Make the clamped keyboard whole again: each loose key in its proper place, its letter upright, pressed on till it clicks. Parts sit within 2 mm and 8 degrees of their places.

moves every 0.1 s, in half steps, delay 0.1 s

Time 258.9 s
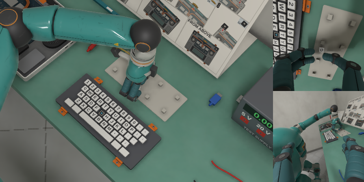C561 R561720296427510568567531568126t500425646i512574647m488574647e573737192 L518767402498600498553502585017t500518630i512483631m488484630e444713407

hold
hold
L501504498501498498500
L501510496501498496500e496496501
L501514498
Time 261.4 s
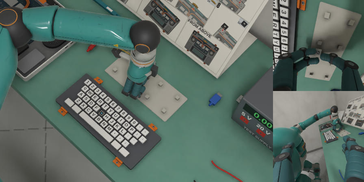C561 R561720296427510568567531568126t500425646i512574647m488574647e573737192 L519768402500600500552500585004t500512629i512487632m488495628e444712407

Lt500497499i500508496m500498502
Lt500498499i500507496m500498501
L500500500m500498501
Lt500498499i500506497
L500500500500504500500t500498499i500505497m500499500
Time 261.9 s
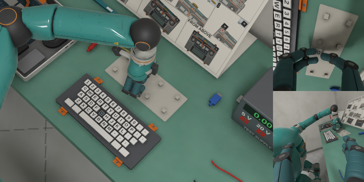C561 R561720296427510568567531568126t500425646i512574647m488574647e573737192 L519766402500600500552500585006t500513630i512487632m488493629e444711407

L497498497500520500500
L492498493500538500500m500499500
L488496492500548500500t500497498
L487496494500550500500i500505497
L486496491500554500500m500501500
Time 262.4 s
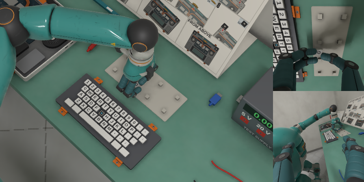C561 R561720296427510568567531568126t500425646i512574647m488574647e573737192 L517765401500600500574500567007t500514630i512488631m488491630e442711408

L484498490502558501500i500506497
L482498490502562501500t500496497
L481496489499566502500
L477496486499572502500
L476498483500576500500
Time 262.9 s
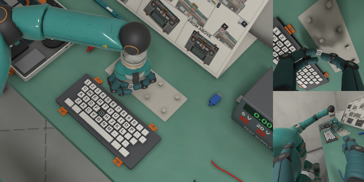C561 R561720296427510568567531568126t500425646i512574647m488574647e573737192 L512764398500600500599500515007t500514630i512488631m488492630e439712408

L474500483500580500500e476494502
L474500483500582500500
L474500485500584500500
L472500482499586502500
L472500482499584502500
